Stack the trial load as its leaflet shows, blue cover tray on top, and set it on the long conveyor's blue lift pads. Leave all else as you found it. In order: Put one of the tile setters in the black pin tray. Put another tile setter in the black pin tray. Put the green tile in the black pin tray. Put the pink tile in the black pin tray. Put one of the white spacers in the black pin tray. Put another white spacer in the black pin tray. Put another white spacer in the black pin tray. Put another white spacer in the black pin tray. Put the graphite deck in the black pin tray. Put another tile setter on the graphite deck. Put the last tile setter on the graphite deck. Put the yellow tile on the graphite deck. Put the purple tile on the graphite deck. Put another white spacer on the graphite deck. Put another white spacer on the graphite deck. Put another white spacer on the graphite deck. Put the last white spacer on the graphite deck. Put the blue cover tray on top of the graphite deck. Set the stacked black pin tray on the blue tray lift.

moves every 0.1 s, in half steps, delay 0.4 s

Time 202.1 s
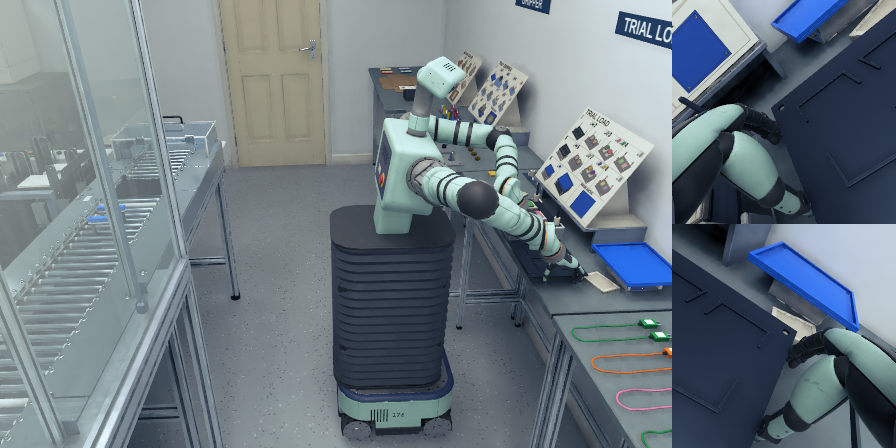C528 R655712559499597524600502495070t508498604i515581605m504580605e578629520 L654712614501599487401499490070t508501604i515418605m503420605e640651690

R515434534t512500500 L514434520t512500500
R522432545t513500500i504499501 L519430533t512501501i504501501
R522434557t510499500 L521432542t513501501i505501501
R519444570t506505501i502495500m500498500 L518444555t514501501
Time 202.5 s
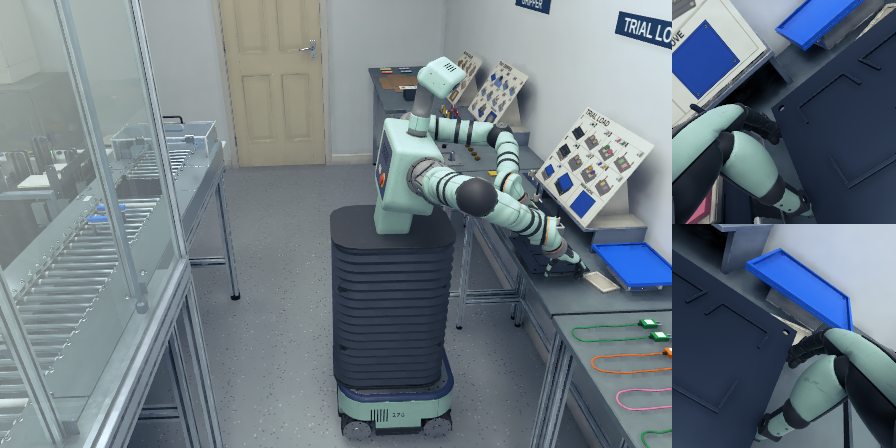C528 R656708560499597524600502495070t508498604i515581605m504580605e577627520 L655708614501599487400499490070t508502604i515419605m503420605e640648691

R514456581t505510502i502492501m500496500 L513456567i505501500e502480565
R507472593t505508501i502494500m500497500 L507470577t514500500i505501500e500492574
R499484602t506505501i503496501m500499500e573540508 L500484585t509500500i503500500e496498578
R495490604t507501501i503497501m500501501 L495490588t503494501i501503501m500502501e490500584
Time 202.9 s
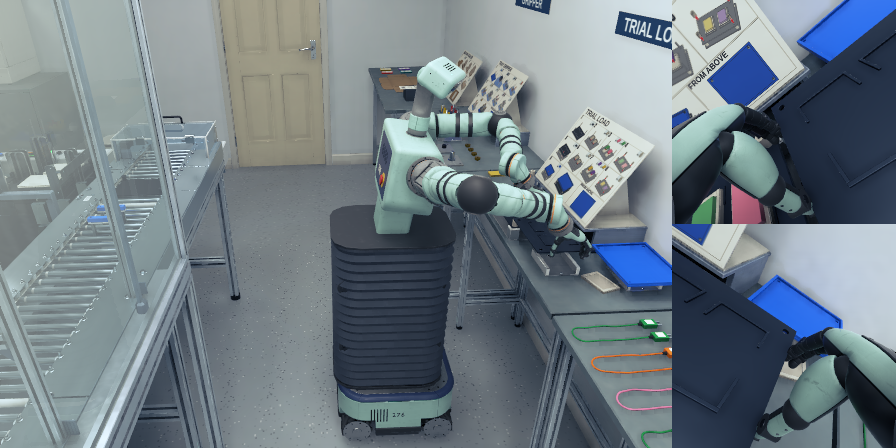C528 R661694567499597524600502495070t508498604i516581606m504580605e578626520 L659694622500599486400499490070t509502604i516419605m503420605e642640700

R493492605t507500501i503498501m500502500 L495492591t502489501i500507501m500504500
R492496607t507499501 L494496593t502490501i501507501m500503500
R493496605i503498500 L494496593t503493501i502506501
R493494603t507499500i503499500m500501500 L494494590t504497500i503503500m500499500
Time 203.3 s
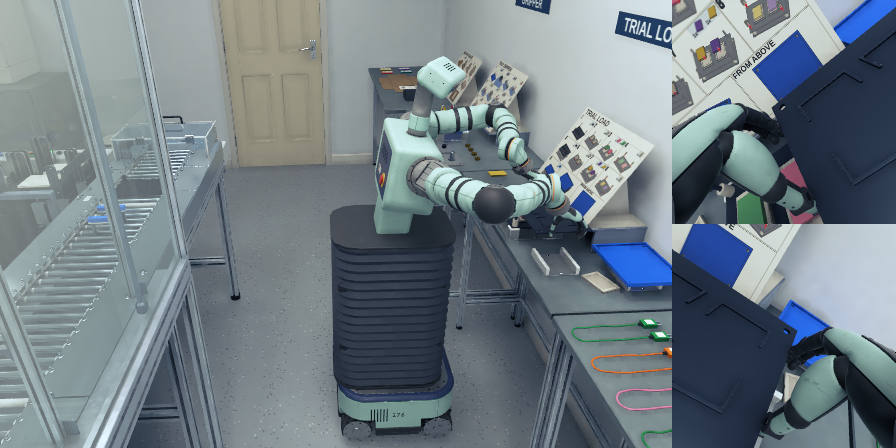C528 R663688584499597524600502494064t505502604i514580605m504577605e590633521 L662688640500599486400499490070t512503605i517420605m503420605e641637718

R493494600i503499500 L493494587t504500500i503502500
R493496587t507500501 L494496574t504502500i503501500m500498500
R494496571t507500501 L496496560t505503500i503500500
R495496551 L494494540m500498500
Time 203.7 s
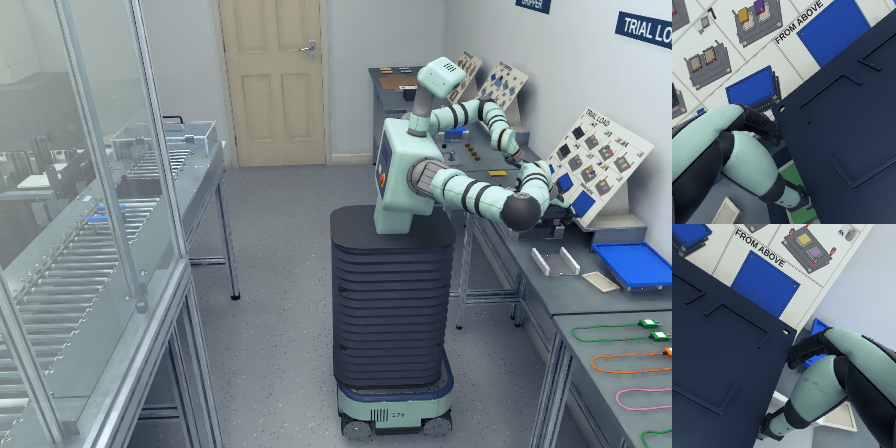C528 R663688606500597524600502494067t505500604i515580605m504579605e609642528 L661688660500599486401499490061t508496605i515422606m503423605e636637739

R495496533 L494494522t505503500
R494496519t507499501 L496496507501500498500
L497496497i503500500
Lt505503500
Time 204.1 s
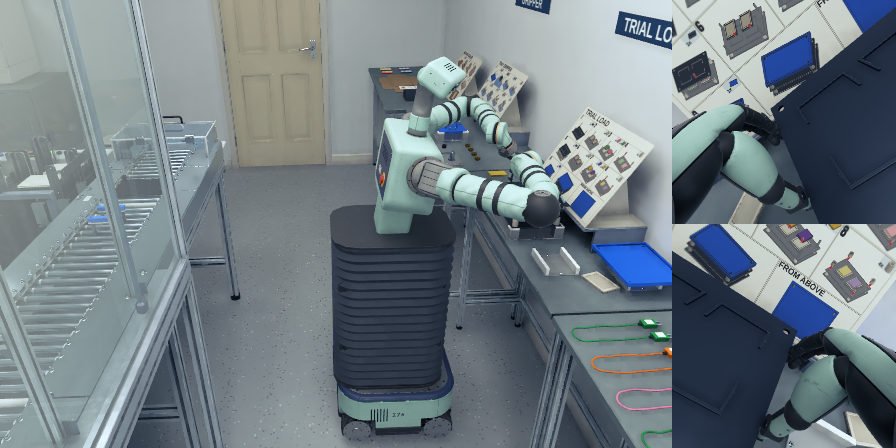C528 R662688623500597524600502494067t505500604i515580605m504580605e624646540 L661688678500599486401499489063t508497605i515421605m503421605e626638755

Rt507502501i503498501
Rt507506501i503496501m500499500
R496498505t507507501i503495501m500498500 L497496495499502502500
R496502505500500503500t507507501 L497498495500502503500i503499501
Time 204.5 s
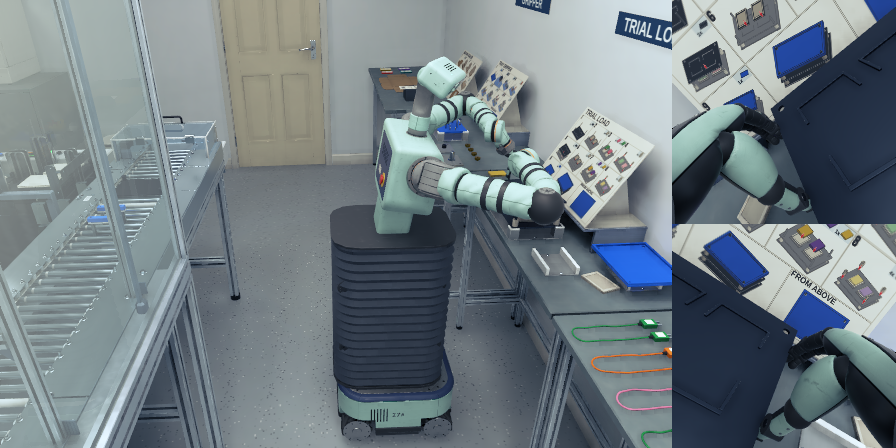C528 R662688627500597524600502494068t505499604i515580605m504580605e628646543 L661688682501599487401499489065t508498604i515421605m503420605e624638758

R496504505500500506500t507504501m500499500 L498502493500502503500
R496506505502500507500t507501501i503497501 L500504494499504504500
R495510506t507499501i503498501m500501500 L498508496
R495512506t507499500 L497510495502502501500
R495516506t507499500i503499500m500502500 L495514493
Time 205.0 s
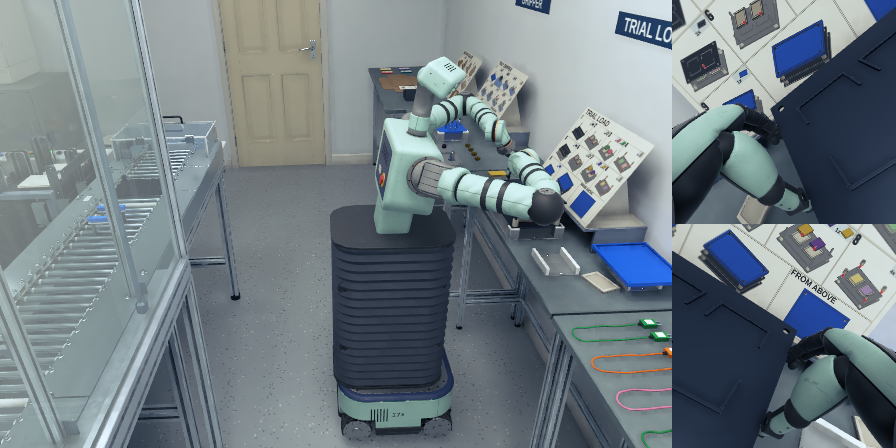C528 R662688627499597525600502494064t506503605i515580605m503578605e627647543 L661688682499599487401498489065t508498604i514421605m503420605e624638758

R495522506t507500500i503498500m500501500 L495520493
R496528505 L497526495
R496530505t507500501i503499501 L497530495
R495528506t507499501 L497528495
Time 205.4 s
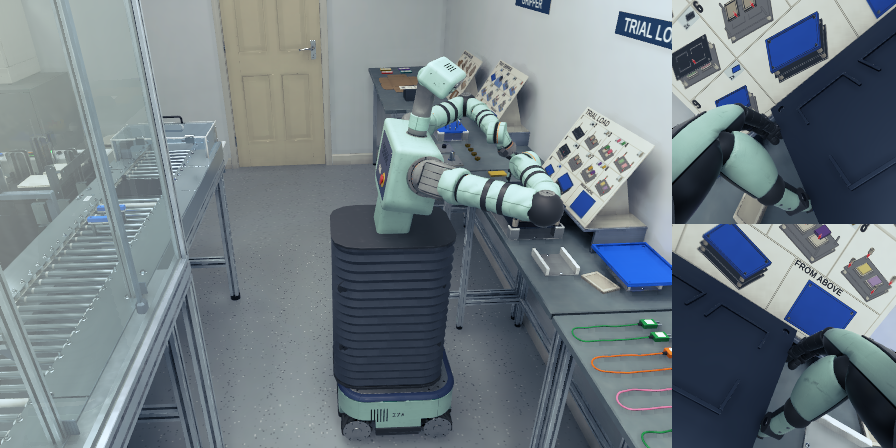C528 R662691627497597525600505494066t506501605i515580605m503579605e627648543 L661691681497599487401495490066t508498604i514420606m503420605e624639758

R495524506m500501500 L497522495
R496514507i503499500 L494512495
R498506506 L495506493
R496500505t507501501i503498500 L497500495
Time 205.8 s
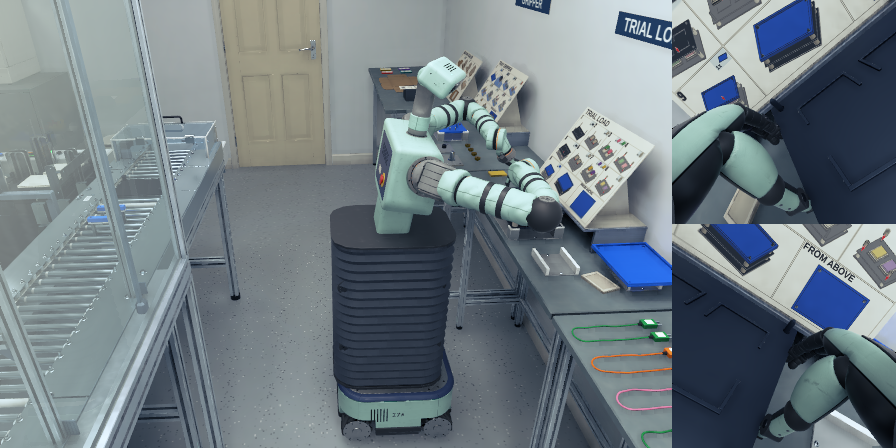C528 R662697627497597525600505494066t506501604i515580605m503579605e627652543 L661697681497599488401496490066t508498604i514420606m503420605e625643758

Rm500499500
hold
Rt507500501i503499501
Rt507499500i502499500m500501500 Lt505503500
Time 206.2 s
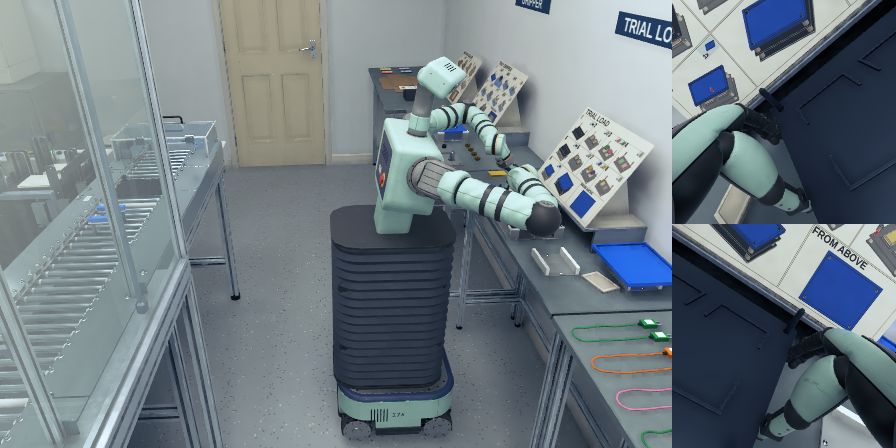C528 R662701627497597525600505494067t506500604i515580605m503580605e627655543 L661701681497599488401496490066t508498604i514420606m503420605e625646758

R497498500t507498500i502500500 L497496497t505504500i503499500m500499500
R498496493t507496500i502502500m500503500 L497496503t505505500i503497500m500497500
R500492479498496499500t506495500i502503500m500504500 L498498514500498500500t505506500i502496500m500496500
R500486460496490499500i502503500 L501500530500494500500t504505500i502496500
R505474433491476498500t502497500 L506506548503482500500
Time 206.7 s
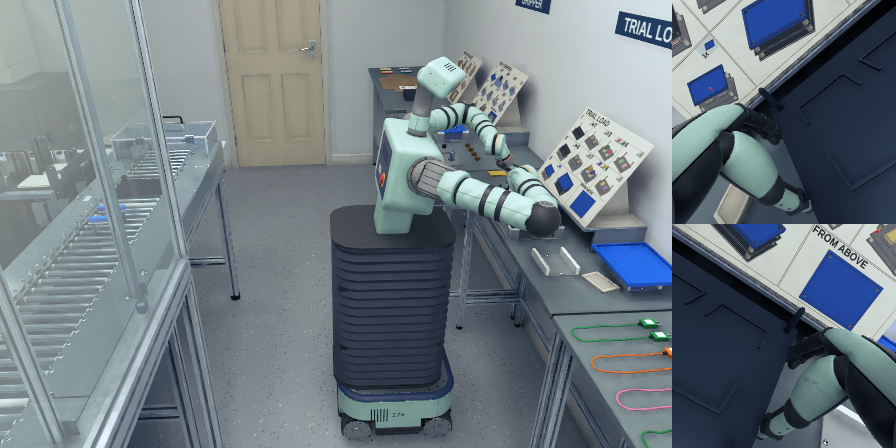C528 R662702627497597525600505494067t506500604i515580605m503580605e627656543 L661701682497599487401496490066t508499604i514420606m503420605e625646758

R511462411487464494500 L513514564508470499500t500501500i501500500
R514454396484456491500 L521520579511460499500
R516450390482452490500 L529524589513452501500
R517450393482450490500t500501500 L529526589513450501500
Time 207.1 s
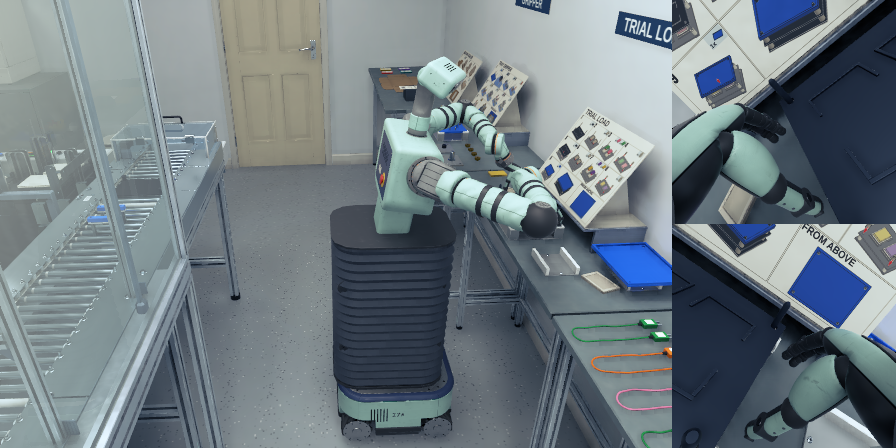C528 R662700620496597523600504500075t512496604i517583605m503583605e623654539 L661702686497599487401496486076t513504604i517416606m503416605e623646761

R516454400484454491500 L524524582513454498500
R510464424487466494500 L518516561510466498500
R505474451490476496500 L511508539506480500500
R503488476494488498500 L504502520503490500500
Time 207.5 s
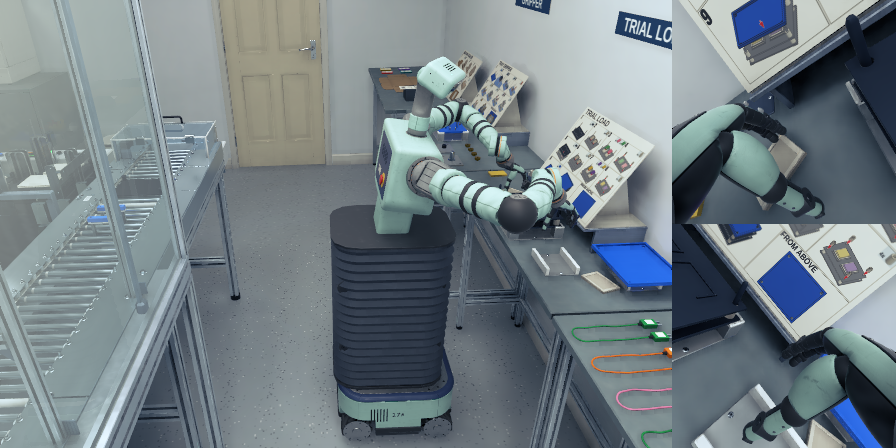C528 R666690596497600509594500533077t513494604i518583605m503584605e604642525 L667707704500600495410497456076t513505604i518416606m503416605e619646764

hold
hold
hold
hold
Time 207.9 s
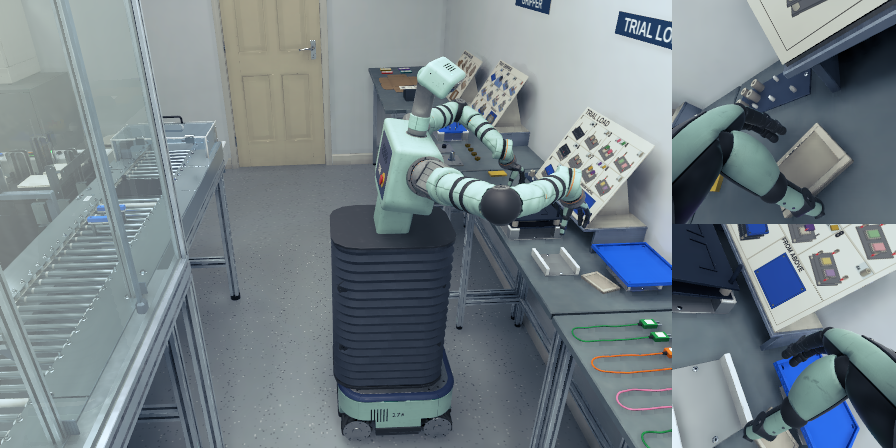C528 R668684582500600501584499554076t513495604i518583605m503584605e592634522 L671711716501600500422501437076t513505604i518416606m503416605e618647765

hold
L498498499
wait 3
L497504500t500496500i500504500m500504500
L497510500t500495501i500502500m500502500
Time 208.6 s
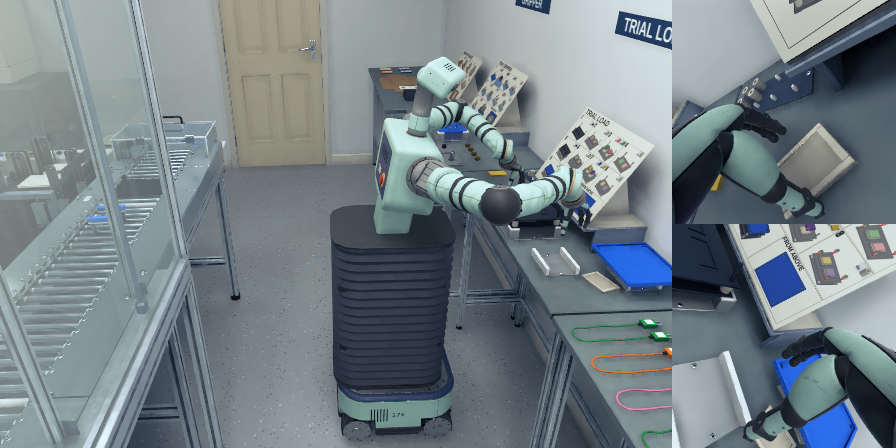C528 R668684581500600500584499554076t513495604i518583605m503584605e592634521 L671711716501600501422501437076t513505604i518416606m503416605e618647765

L499516502501500498500t500498500m500502500
L499520502t500498500i499500500m500501500
L497514500t500493500i500504500m500503500
L497506500t500499500i500501500m500501500
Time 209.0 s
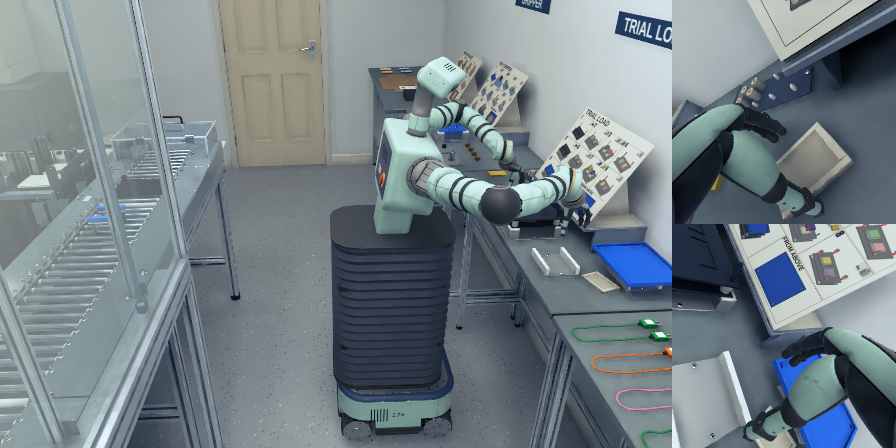C528 R668684581500600500584499554076t513495604i518583605m503584605e592634521 L671712716501600501423501437073t513503605i518419606m503418605e619647765

Lt500495500i500504500m500503500
Lt500503500i500499500m501500500
Lm501500500
Lm500499500
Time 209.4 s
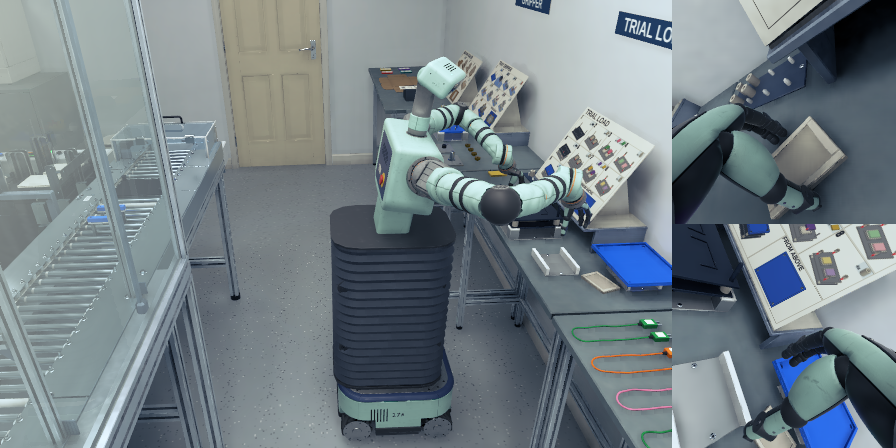C528 R668684581500600500584499554076t513495604i518583605m503584605e592634521 L671716716501600501423502437065t513498605i517421606m503420605e619649764

Lt500499500i500501500m500503500
Lt500497500i500503500m499505500
hold
Lt500497500i500503500m500505500
Lt500497500i500503500m500505500
Li500503500m500505500
Lt500497500i500503500m500502500
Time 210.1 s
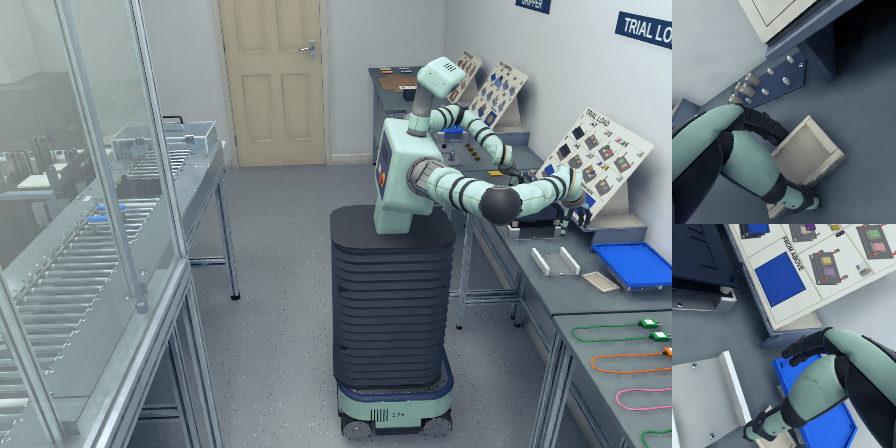C528 R668684581500600500584499554076t513495604i518583605m503584605e592634521 L671716716501600501423502437064t513499605i517422606m504423605e619650764

Lt500502500i500503500m500499500
Li500503500
Li500503500
Lt500502500i500503500
Lt500498500i501500500m500501500
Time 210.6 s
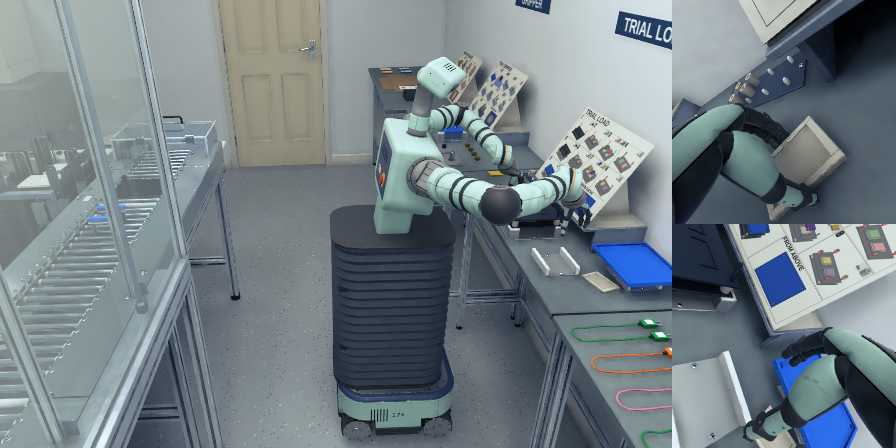C528 R668684581500600500584499554076t513495604i518583605m503584605e592634521 L671716716501600501423502437056t513496605i517427606m503428605e619650764

Lt500491500i500504500m500503500
L497490497500504500500t501484500i500508500m500506500
L494480492500512500500t501484499i500509499m500505499
L489470482500526500500t501484499i500511499m500507499
L483462474500540500500
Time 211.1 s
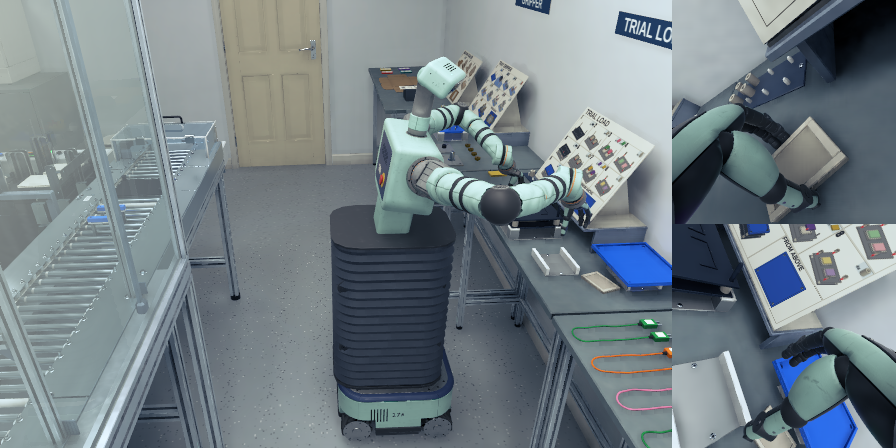C528 R668684581500600500584499554076t513495604i518583605m503584605e592634521 L671716716501600501423502437057t513498605i518429606m503427605e619650764

L479458466498550499500
L477458462498556499500
L477458462500560500500
L477458462499560502500
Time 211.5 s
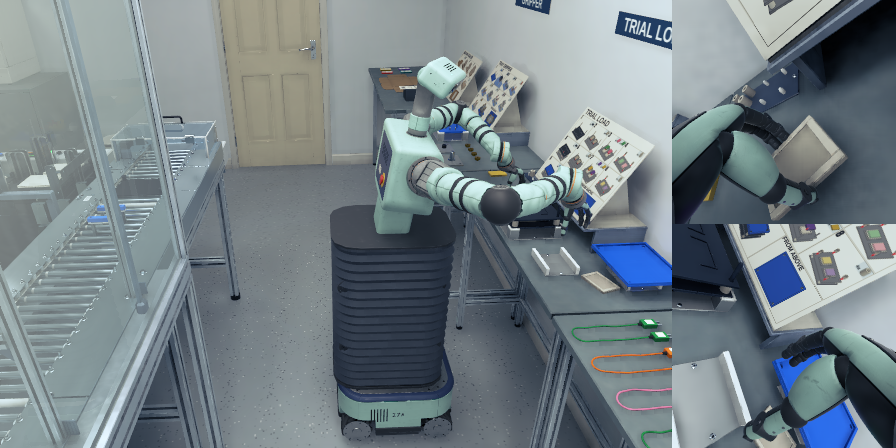C528 R669684581500600500584499554076t513495604i518583605m503584605e592634521 L669712713501600501414502449053t513495605i518429605m503429605e618648766

L477458462499558502500
L477458462500558500500
R497496500 L476458461500558500500
L476460461499560502500
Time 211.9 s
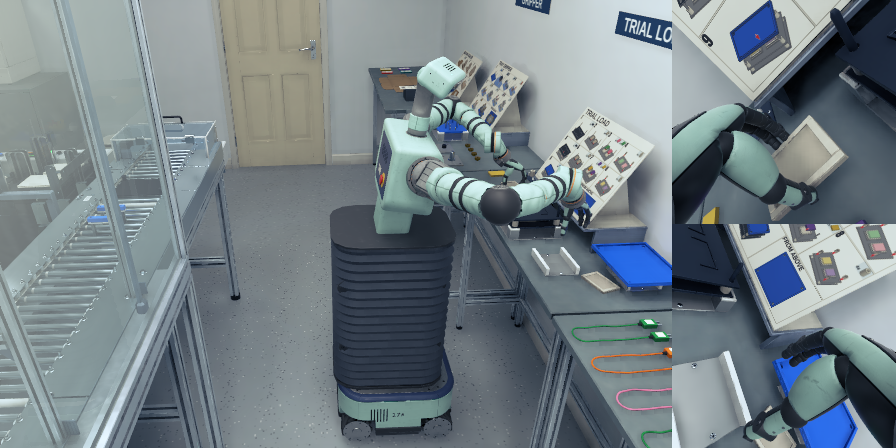C528 R668684581500600500584499554076t513495604i518583605m503584605e592634521 L665703705502600501401502490053t513495605i518430605m503429605e613644770

L480462459497560500500e496480499
L484468457497558500500
L491480452499558502500
L501492448499558502500
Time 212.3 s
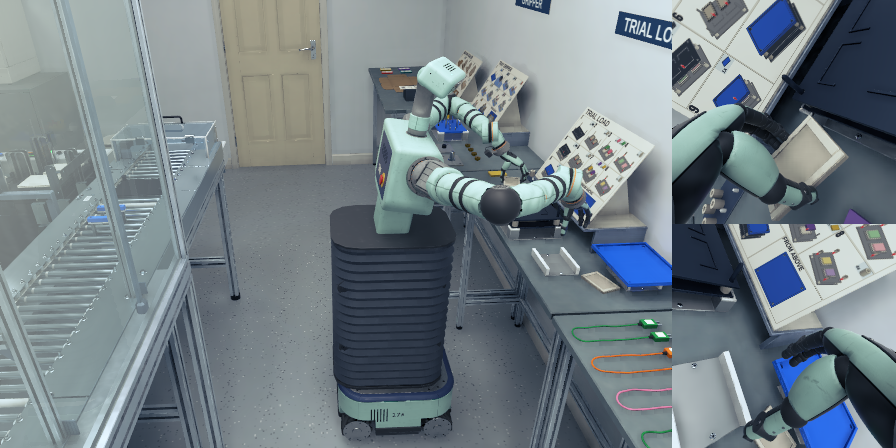C528 R668684581500600500584499554076t513495604i518583605m503584605e592634521 L660694696502600501406501534053t513495605i518430605m503429605e609640772

L506500444499558502500
L505504443498558499500
L505504443498558499500
L506504444500558500500
